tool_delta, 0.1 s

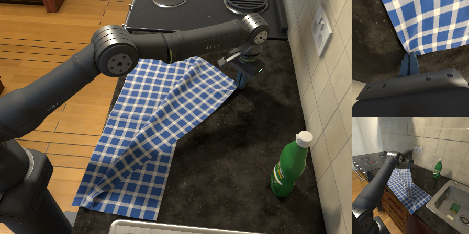R 224 775 776, -1 100 2, -66 -2 75, 3. Camera 790, 0 77 63, 100 -1 0

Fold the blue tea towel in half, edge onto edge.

R501502495500501500497
